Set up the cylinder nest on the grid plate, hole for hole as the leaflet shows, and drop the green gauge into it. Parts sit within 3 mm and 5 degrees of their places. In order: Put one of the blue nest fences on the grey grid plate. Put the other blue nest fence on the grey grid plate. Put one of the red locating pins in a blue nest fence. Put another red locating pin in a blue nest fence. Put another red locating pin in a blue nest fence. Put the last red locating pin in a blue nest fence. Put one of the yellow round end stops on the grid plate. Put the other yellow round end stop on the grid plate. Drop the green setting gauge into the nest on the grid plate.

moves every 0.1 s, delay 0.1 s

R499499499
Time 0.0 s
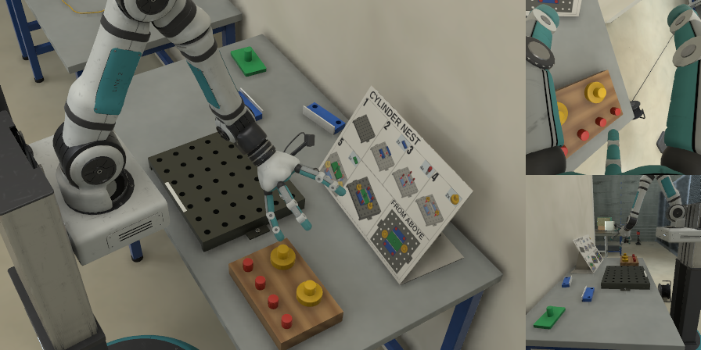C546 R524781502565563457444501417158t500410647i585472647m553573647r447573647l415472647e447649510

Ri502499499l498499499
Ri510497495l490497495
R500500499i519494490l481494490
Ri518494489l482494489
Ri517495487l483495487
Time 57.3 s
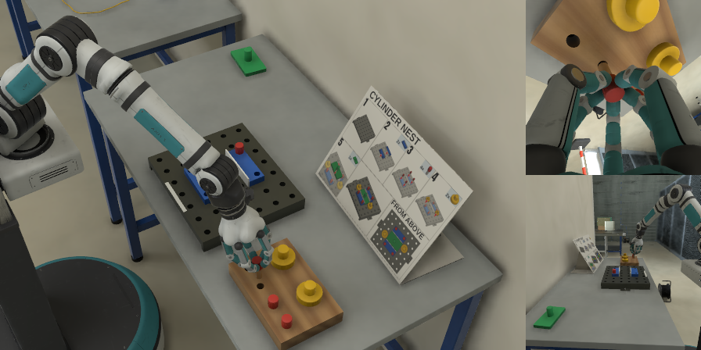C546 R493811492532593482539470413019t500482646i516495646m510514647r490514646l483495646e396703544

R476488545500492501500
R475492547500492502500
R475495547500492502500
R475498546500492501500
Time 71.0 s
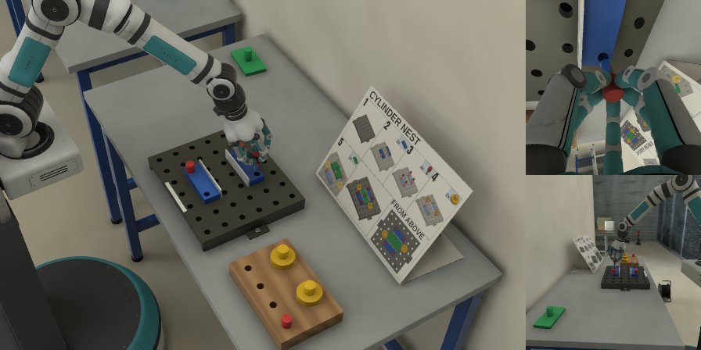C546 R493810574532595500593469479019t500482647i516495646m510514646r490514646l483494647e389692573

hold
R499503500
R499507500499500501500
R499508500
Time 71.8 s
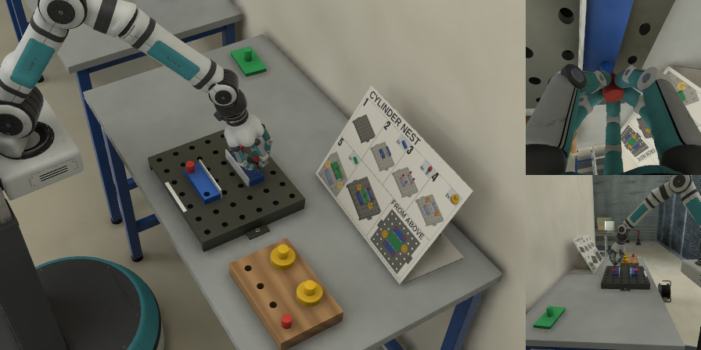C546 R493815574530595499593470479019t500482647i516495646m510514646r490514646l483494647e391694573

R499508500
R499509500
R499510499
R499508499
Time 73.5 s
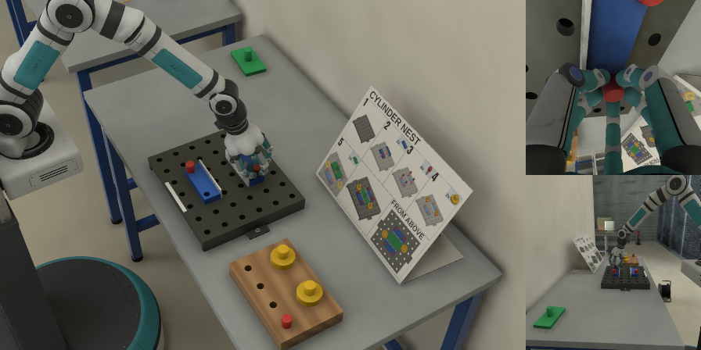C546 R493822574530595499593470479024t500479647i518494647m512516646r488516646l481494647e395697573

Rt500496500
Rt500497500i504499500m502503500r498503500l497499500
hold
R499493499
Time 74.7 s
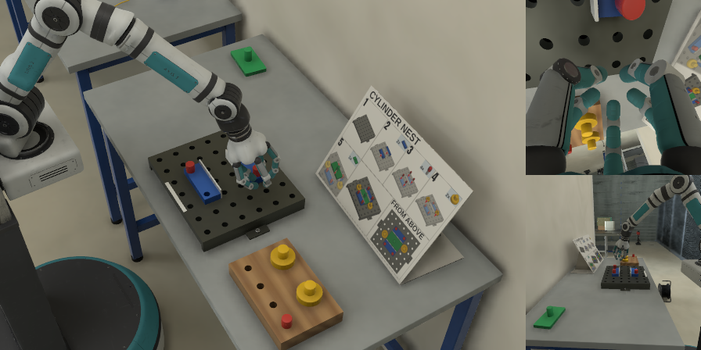C546 R496811552532595495585469457034t500475647i524492647m515520646r485520646l476492647e392694567

R506499447502516498500
R506499446502517497500
R507499446502517497500
R507499446502516498500
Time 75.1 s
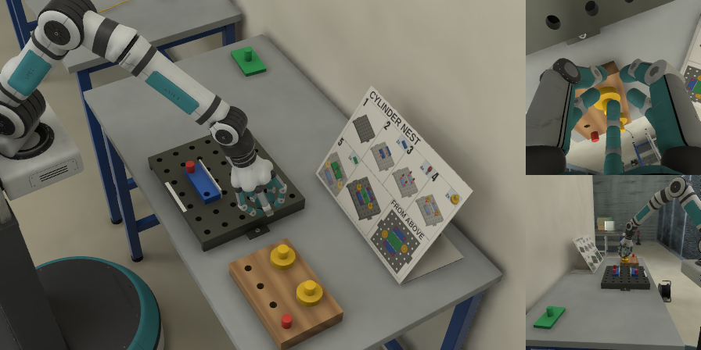C546 R500810528534594491571468437034t500475647i524492647m515520646r485521646l476492647e395698559

R507499446502516498500
R507499446502516498500
R507499447502516498500
R507499447502516498500
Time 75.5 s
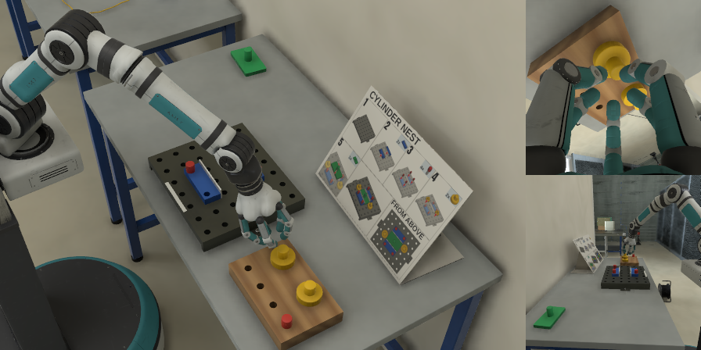C546 R504811505533593486553470421034t500475647i524492647m515520646r485521646l476492647e400704550

R507500447502516497500
R506501447502516497500
R506502447503516498500
R507504448503516498500
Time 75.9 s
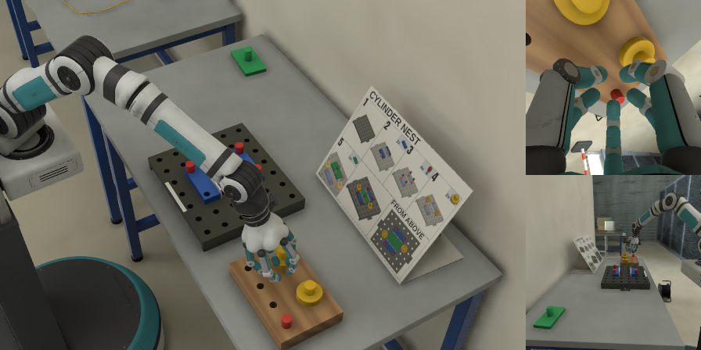C546 R508811481532593483532472409034t500475647i524492647m515520646r485521646l476492647e404713540

R507507451502515497500
R505508461501512497500
R502507474500508498500
R500503488500504499500
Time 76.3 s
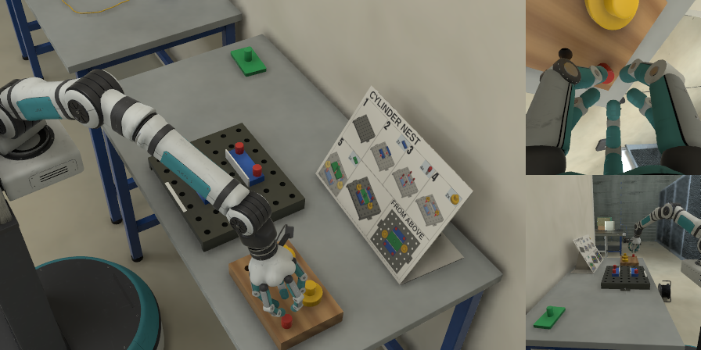C546 R511815462531593480512475404034t500475647i524492647m515520646r485521646l476492647e409726530

R499500497
hold
hold
R500505501499500499500
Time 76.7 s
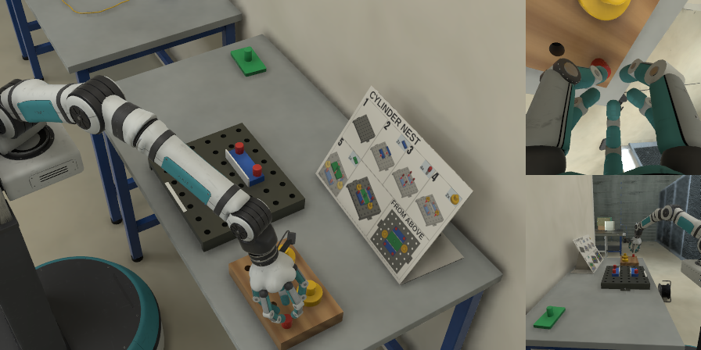C546 R511815460531593479510475404034t500475647i524492647m515520646r485521646l476492647e410729528

R500512501
R499519501
R499522501
R499518501
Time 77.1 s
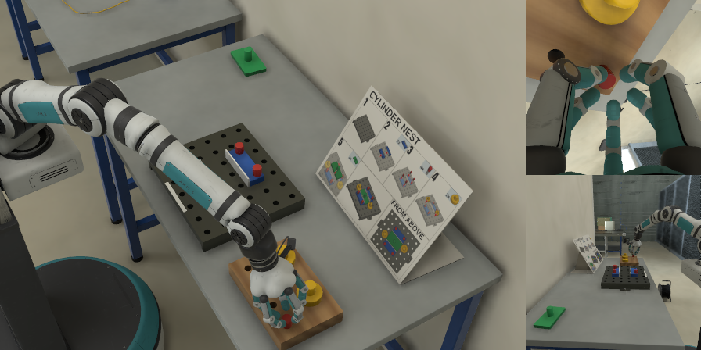C546 R511822460531593479510475404034t500475647i524492647m515520646r485521646l476492647e411731528

R499511501
R498505501
hold
hold
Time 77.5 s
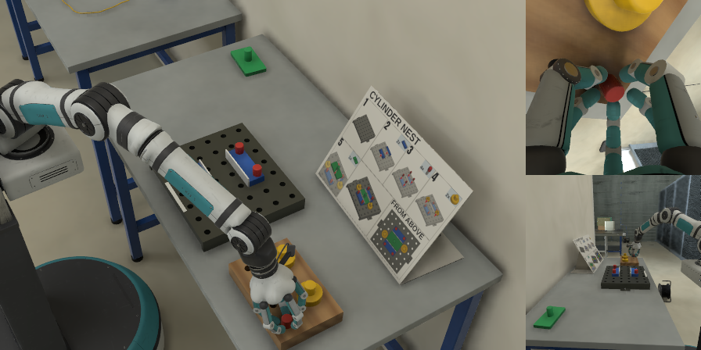C546 R511827461531593479510475404034t500475647i524492647m515520646r485521646l477492647e412733527

hold
Rt500504500i497501500m498498500r502498500l503501500
Rt500505500i495501500m498497500r502496500l505502500
Rt500505500m498497500r502496500
Rt500505500i495502500m498496500r503496500l505502500
Rt500505500i495502500m497497500r503496500l505502500
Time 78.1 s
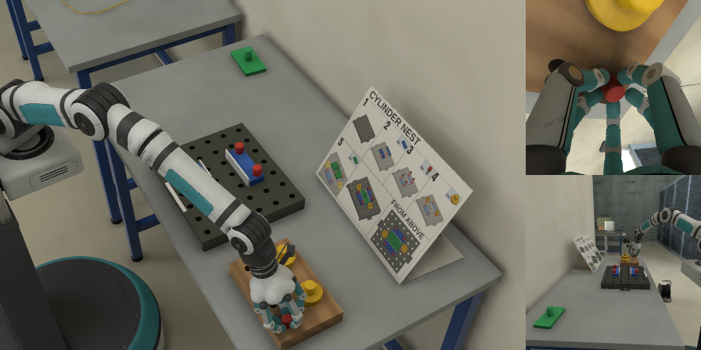C546 R511827461531593479510475404027t500480647i520493647m513518646r487518646l480494647e412733527

Rt500501500i495502500m499498500r503496500l501500500
Rt500500499i499500499m500501500r502498500
Rt500508496i491503495m495492496r505494496l510503495
Rt500514493i484505490m490486491r509488491l518506490
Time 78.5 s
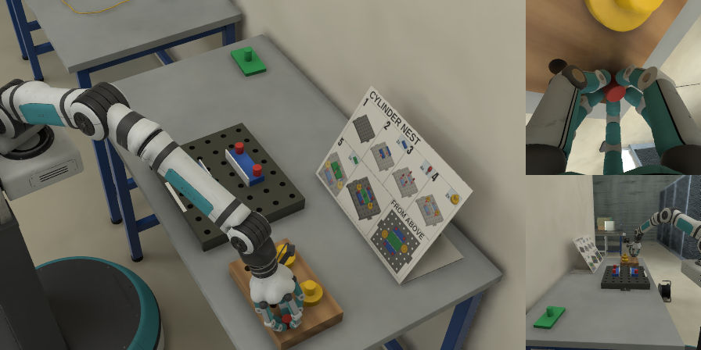C546 R511827461531593479510475404023t500481647i518494648m512517647r489515647l481494648e412733527

Rt500517491i478507486m487482487r512483487l523507486
R500494500
R500488500
R499479500
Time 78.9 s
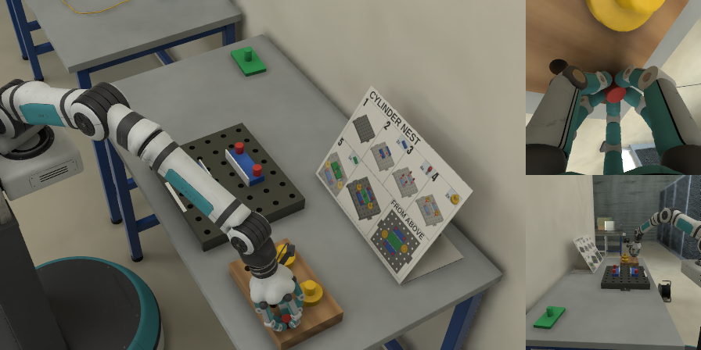C546 R511826461531593479510475404020t500483646i516495646m511516646r490514646l483495647e412733527

R499471500
R495470508500499500500
R488474522500497500500
R480483536499495501500
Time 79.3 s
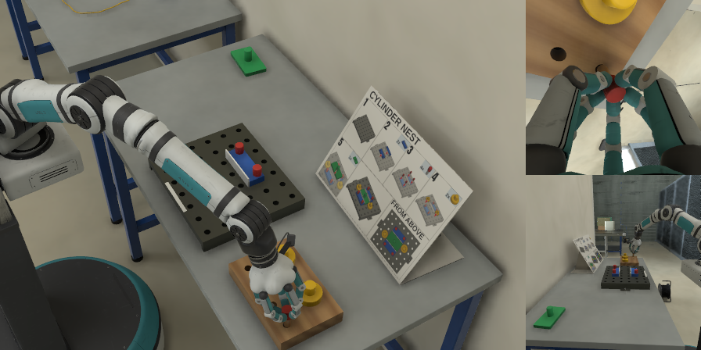C546 R510817462531593479510475404019t500484646i516494646m511515646r490514646l483495647e410728529

R475490544499494501500
R474496548500494501500
R474498548501494501500
R474498548501494502500
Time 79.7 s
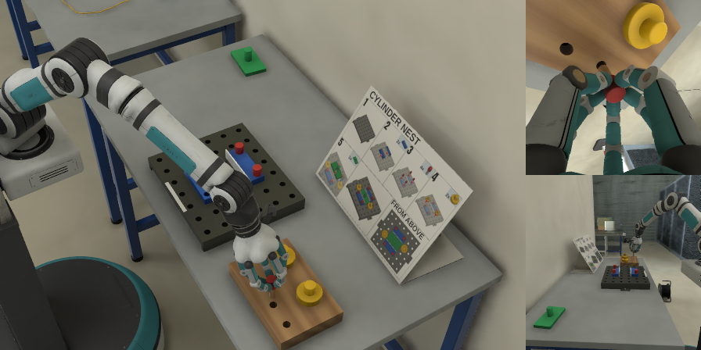C546 R501812479532593481518474405019t500483646i516494646m511515646r490514646l483495647e401710539

R474497548500493502500i480507488m489483489
R474497548500493501500
R474498548501494501500
R474498548501494502500
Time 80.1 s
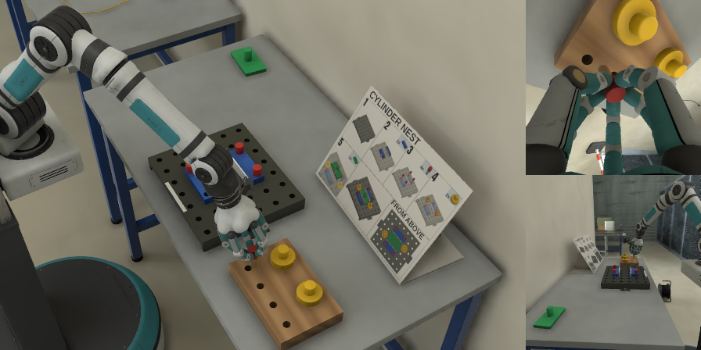C546 R490812500532593484528474408019t500483646i516494646m511515646r490514646l483495647e392699549

R474497548501494502500
R474497548501493501500
R473498548501493501500
R474498547501493501500
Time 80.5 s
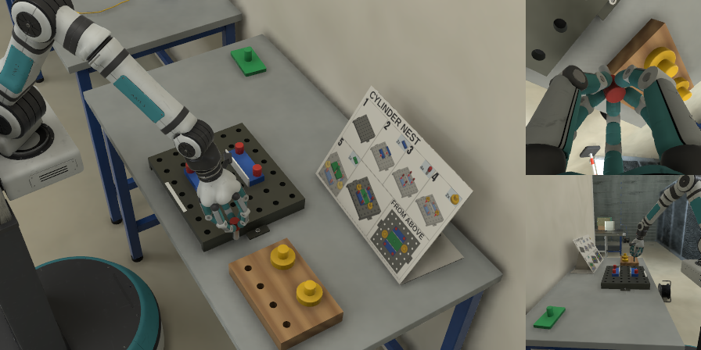C546 R479811521532594487537475410019t500483646i516494646m511515646r490514646l483495647e383691558

R474498547502494501500
R475498547502494501500m489484489r511483487l522505486
R475498547501493501500
R478498541501494501500
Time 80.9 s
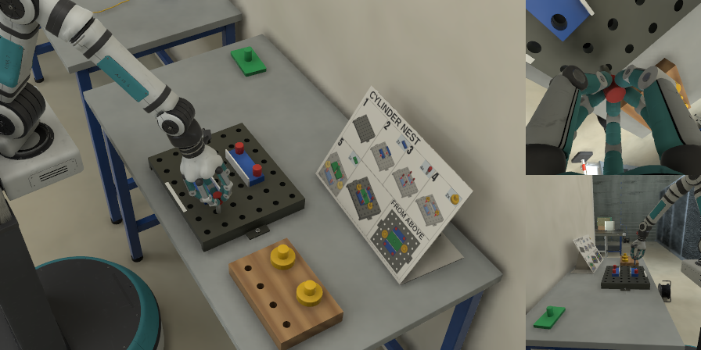C546 R468810541532594492545477414019t500483646i516494646m511515646r490514646l483495647e372685566

R483498530501496501500
R490499517501498501500
R496499507501499500500
hold
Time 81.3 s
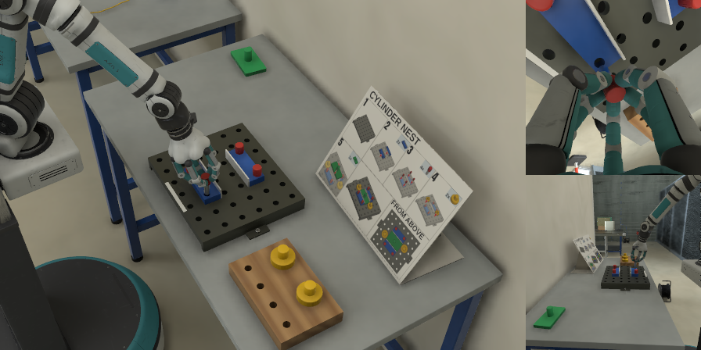C546 R460810555532595494551478417019t500483646i516494646m511515646r490514646l483495647e365683570

hold
hold
hold
R501503499501500501500
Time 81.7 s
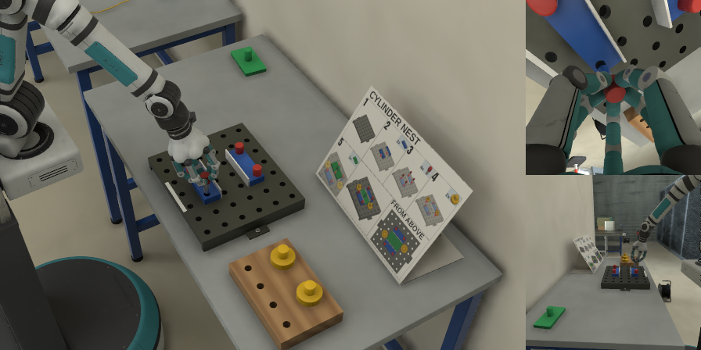C546 R460810555532595495551478417019t500483646i516494646m511515646r490514646l483495647e364683570

R501507499502500502500
R500508499
R499507500
R499509500
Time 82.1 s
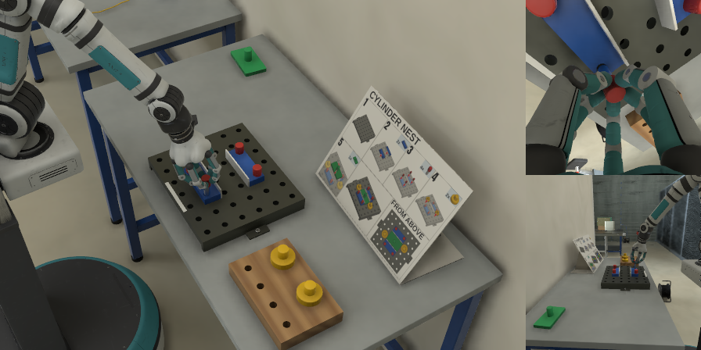C546 R460813555530595496552481417019t500483646i516494646m511515646r490514646l483495647e367684569

R500511499
R500511499
R500509500
R499509500i480508488r511483488l522505487
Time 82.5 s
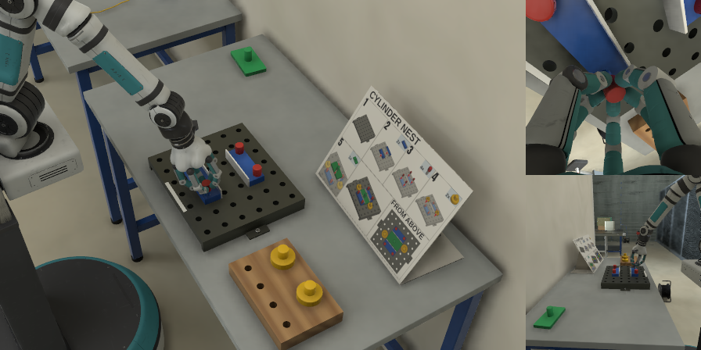C546 R460818555530595497552481417019t500483646i516494646m511515646r490514646l483495647e371685568

R499510499
R500509499
R500506500
hold
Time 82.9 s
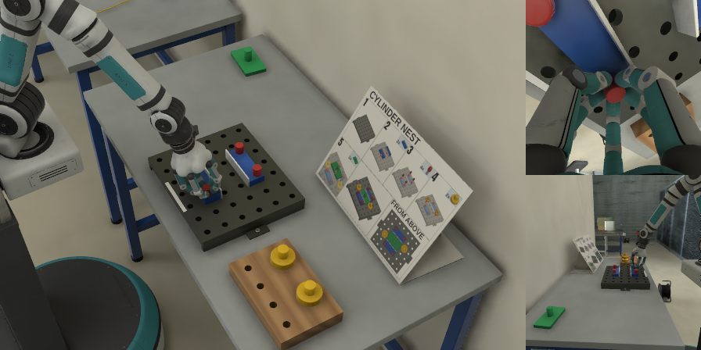C546 R460822555530595497552481417019t500483647i516495646m511515646r490514646l483495647e374686568

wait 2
Rt500508496i489504494m494492495r506491494l512503494
Rt500499500i499500500m500499500r500499500l501500500
Ri501500500m501500500r500501500l499500500
Rm501500500
Rt500500499i500500499m500500499r500500499l500500499
Rt500499499i501500499m500501499r499501499l499500499
Rt500495500i505498500m502504500r497504500l495498500
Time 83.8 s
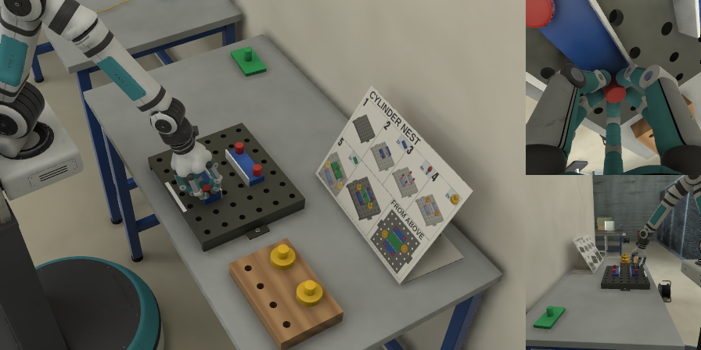C546 R460822555530595496552481417023t500481647i518494647m512517646r489516646l481495647e374686568

Rt500492500i507498500m504506500r496506500l493497500
Rt500495500i505499500r497504501l495498500
Rt500498500i502499500m501502501l498499500
R499496499m500499501r500500501
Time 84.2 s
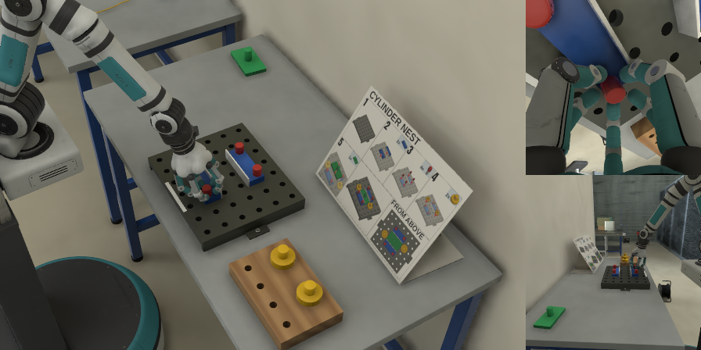C546 R460822555530595496552481417036t500475646i524492646m516522646r485520646l476492647e375686568

R499490499l501500500
R502482496m499498500
R508475491499499500500m499499500
R518475481498498499500
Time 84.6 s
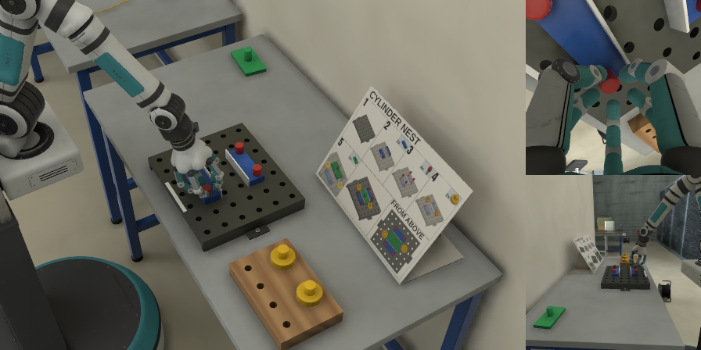C546 R461817554530595496552480417035t500475646i524492646m515520647r485520647l476492647e372685568

R530481469496497499500
R537490462496497499500
R539496460496496499500
R538498460495496499500
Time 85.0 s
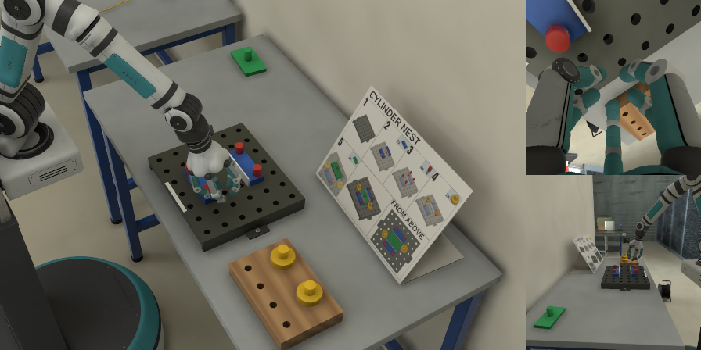C546 R475810541532595493555476420034t500475646i524492646m515520647r485520647l476492647e376687565

R538499460495497499500
R538499460496497499500
R538499460496496499500
R537501460496496499500
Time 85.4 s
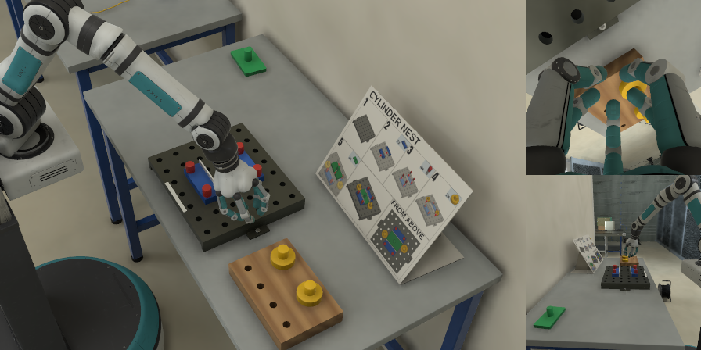C546 R492810524533594489559471425034t500475646i524492646m515520647r485520647l476492647e389694558

R537504461496497499500
R532506466497497499500
R523507475498498499500
R513505486498499499500
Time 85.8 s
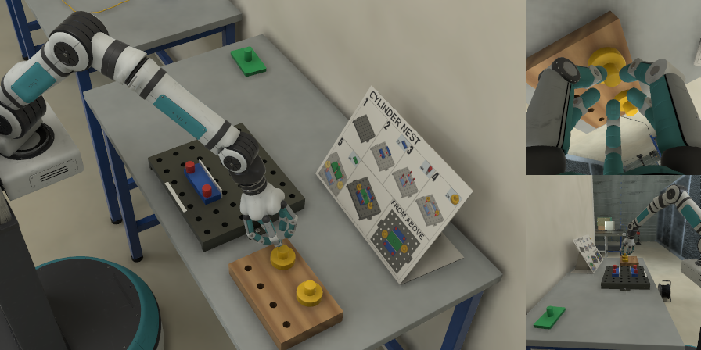C546 R507812508533593487563468430034t500475646i524492646m515520647r485520647l476492647e401705550

R504502495
hold
hold
hold
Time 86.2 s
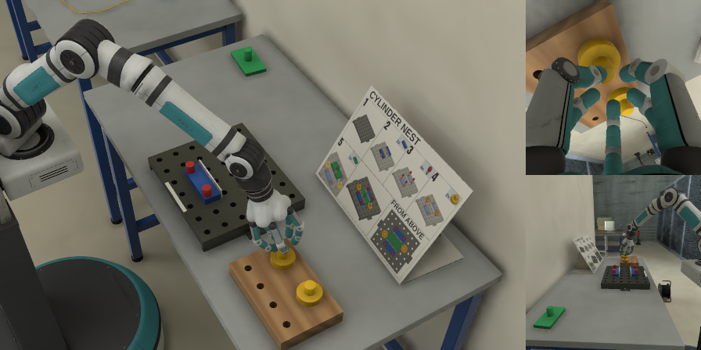C546 R510814506534593486563466430034t500475646i524492646m515520647r485520647l476492647e404708548

R498505500500500499500t500498500i502500500m501502500r499502500l498499500
R498511501
R498514501
R499513501l499500500
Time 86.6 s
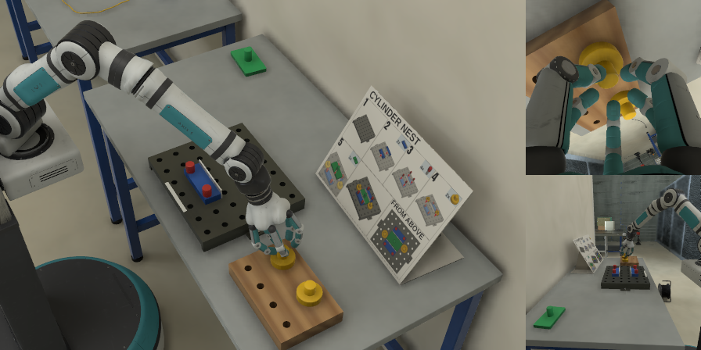C546 R509817506535593486563466430037t500473646i525492646m515521647r485522647l475492647e405709548

R499512500
R498509500
R498505501
hold
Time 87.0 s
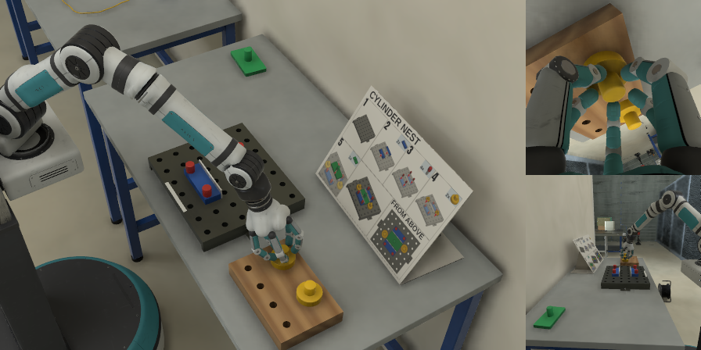C546 R509822506535593486563466430038t500474646i526492646m516522647r484522647l474492647e406711547

R499500500
hold
Rt500499501i499500500m499498500r501498500l502501500
Rt500503501i496501500m497496500r503495500l505502500
Rm497496500
Rt500503501i495501500m497496500r503495500l505501500
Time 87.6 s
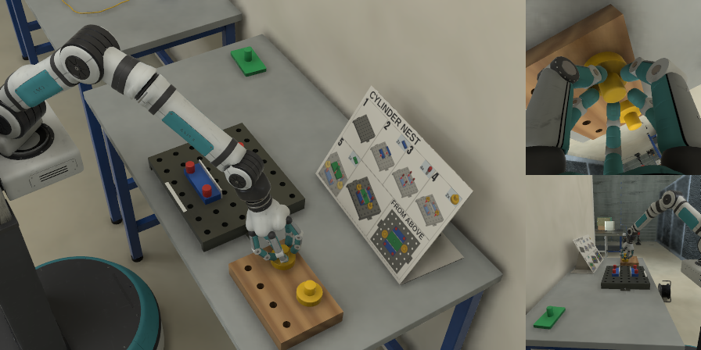C546 R509822506535593486563466430034t500476646i525492647m515520647r485520647l476492647e407711547

Rt500504501i495502500m497496500r504495500l505501500
Rt500504501i495502500m497495500r504495500l505502500
Rt500499500i495502500m500499499r501499499l500500499
Rt500502499i498501499m498497498r503496498l503501498
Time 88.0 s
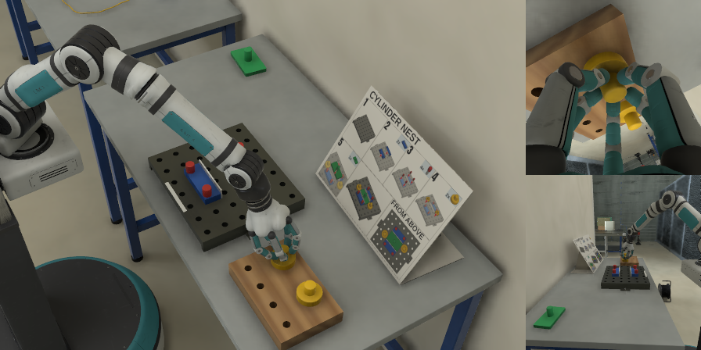C546 R509822506535593486563466430026t500479647i520494647m513518648r488517648l480493648e407711547

Rt500508496i491503495m493490494r508489493l511504494
Rt500514493i484505490m488484490r512483489l519506490
Rt500517491i480506487m485480486r515480485l522507487
R499496500r514480486
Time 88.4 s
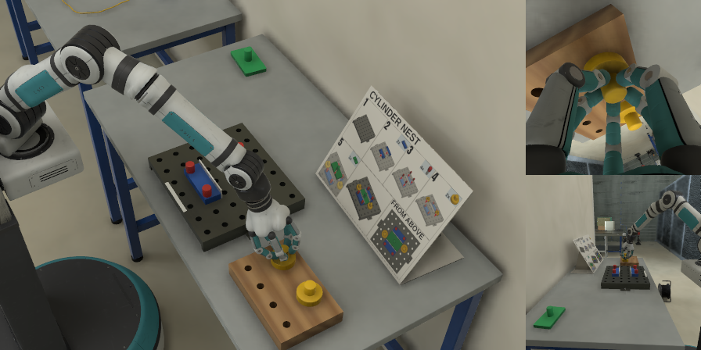C546 R509822506535593486563466430023t500481646i518494646m512516647r489516647l482494646e407711547

R499491500m486481487
R499485500t500515492m486482487
R498480502
R495479512500498500500
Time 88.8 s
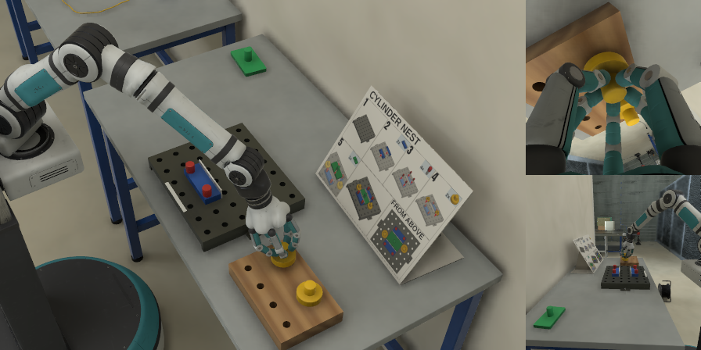C546 R509819506534593486563466430023t500481646i518494646m512516647r489515647l482494646e406710548

R490481524500496500500
R484487537500494501500
R480492545500493502500
R479496548501493502500
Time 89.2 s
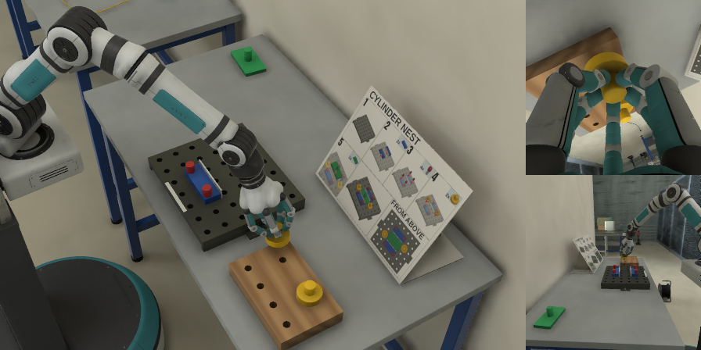C546 R504812518534593488568467435023t500481646i518494646m512516647r489515647l482494646e400703553

R480497548501493502500
R480498548501493502500
R480498548501493502500
R480501547501493502500
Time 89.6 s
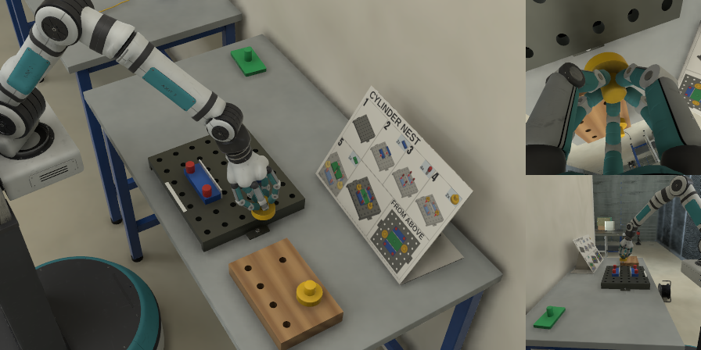C546 R496812539533594492575469442023t500481646i517494646m512516647r489515647l482494646e393696561

R481505544501493501500
R485507534501494501500
R489506522501496501500
R494503511
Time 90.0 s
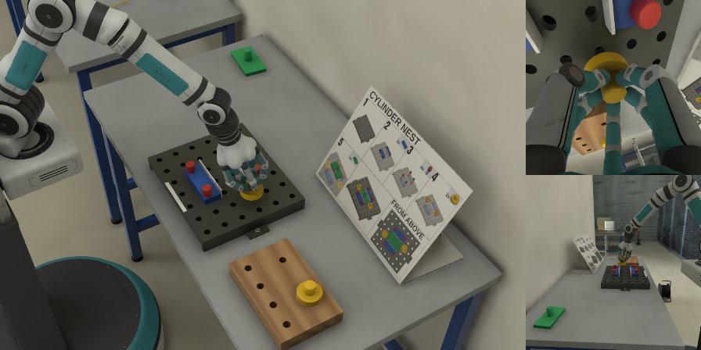C546 R489814555532595496581471449023t500481646i517494646m512516647r489515647l482494646e389693567

hold
hold
hold
R499502499
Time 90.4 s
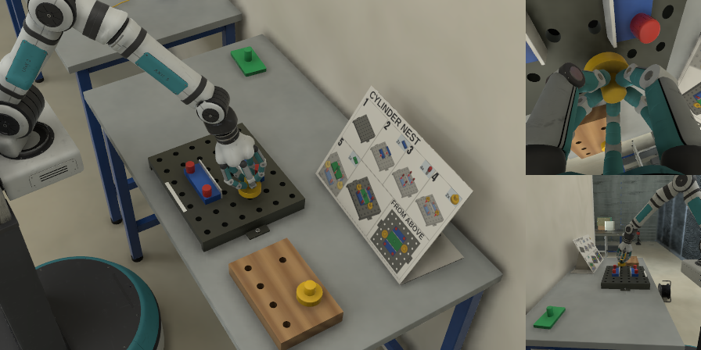C546 R488815557531595497581471449023t500481646i517494646m512516647r489515647l482494646e388693568

R499506498t500516491m486483488l521506488
R499507499499500499500
R499506499
R498508500
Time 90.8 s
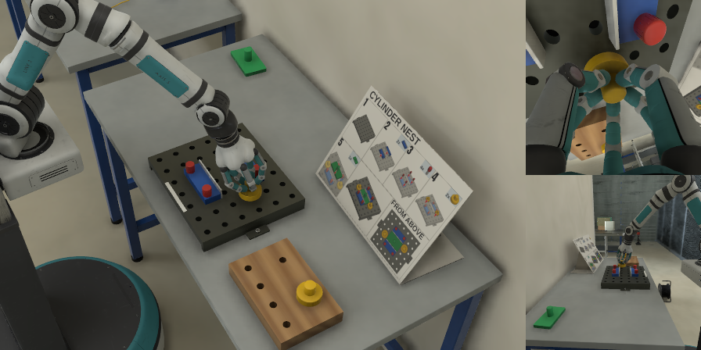C546 R488817557532595496581470450023t500481646i517494646m511516647r489515647l482494647e390693568

R499510500
R499509500
R499506499
hold
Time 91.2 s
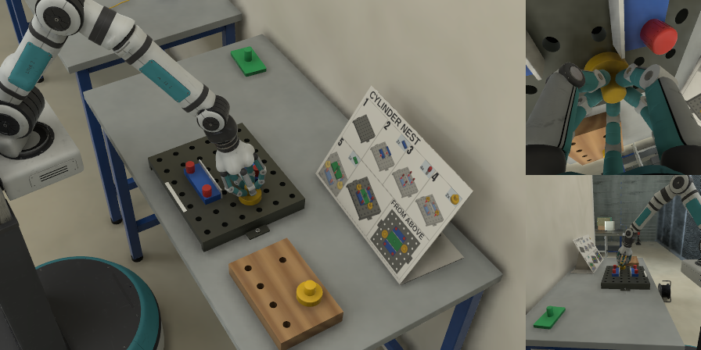C546 R488822557532595496581470450023t500481646i517494646m511516647r489515647l482494647e392695567

hold
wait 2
R499500500t500512494i485505492m489487491r510485490l516504491
Rt500504498i495502497m496495497r504495497l506502497
Rt500499500i501500500m500501500r500501500l499500500
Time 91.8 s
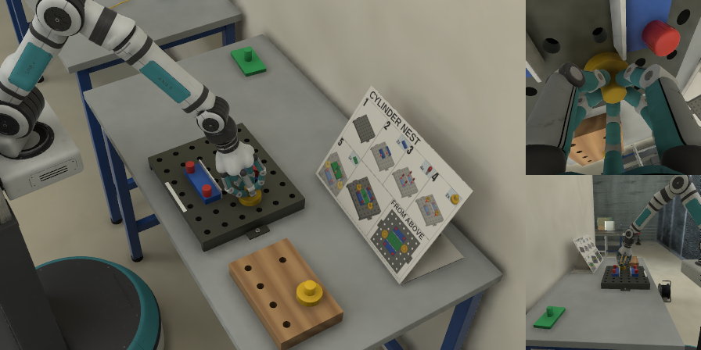C546 R488822557532595496581470450023t500480647i518494646m512516647r489515647l482494647e392695567

hold
Rm500500499r499500500
Rt500499500i500500499m500500499r499500500l499500500
Rt500497500i502499500m501502500r498502500l497499500
Rt500493500i506498500m504505500r496506499l494498500
Rt500492500i507498500
Rt500493500i504499500m502503500r498503499
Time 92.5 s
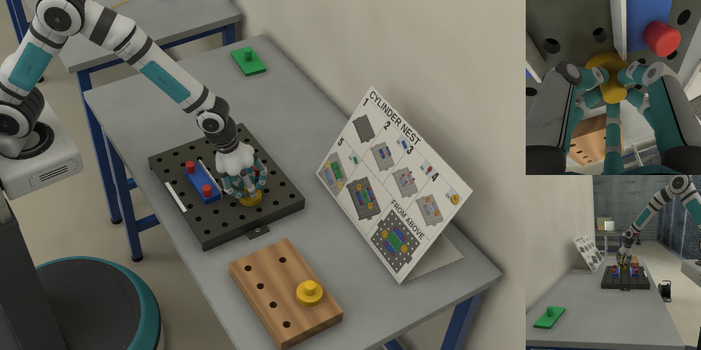C546 R488822557532595496581470450031t500477646i522493646m514519647r486519647l477493647e392695567

R499498499t500494501
R499493499
R500486499
R502477494500501500500t500502501
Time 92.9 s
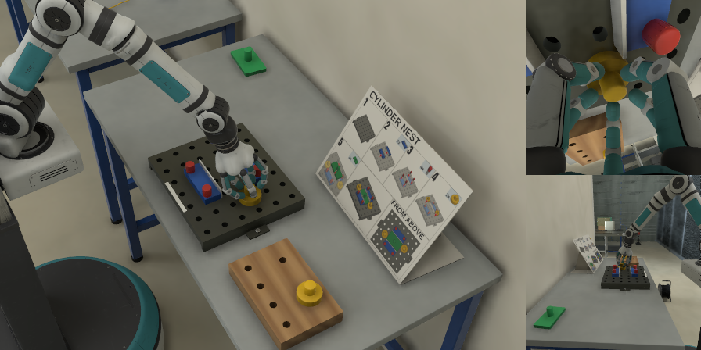C546 R488821557532595496581470450040t500470646i526492646m516522647r484522646l474492647e392695567

R505473486500502500500t500504500
R512478472500504499500
R518486460499505498500
R520493454499506498500
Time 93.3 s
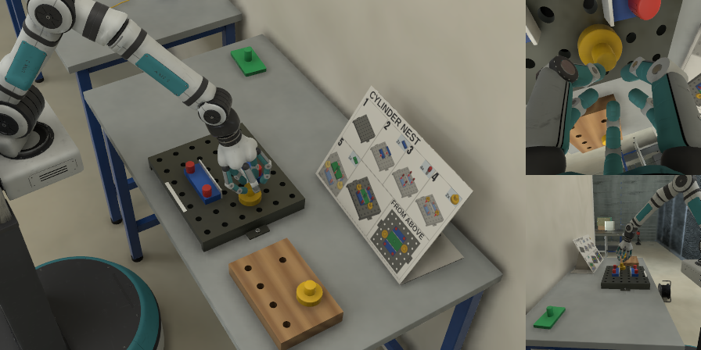C546 R491812551533594495579470447039t500472647i526492646m516522647r484522646l474492647e389693566

R520496453499507499500
R520498453499507499500
R520498453499506498500
R520499453499506498500
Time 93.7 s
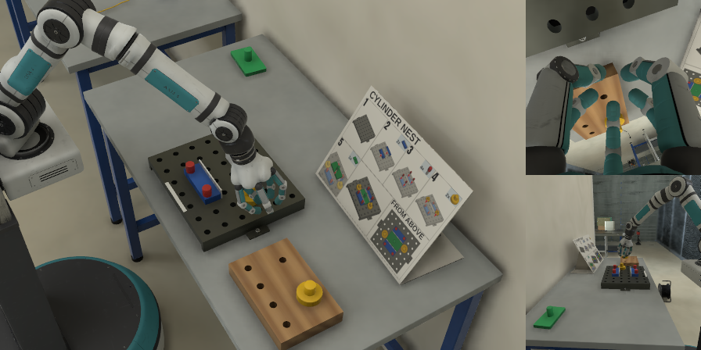C546 R501810530533594491574468440038t500473647i526492646m516522647r484522646l474492647e395698559

R520499454500506498500
R520499454500506499500
R520499454499506499500
R520499454499507499500
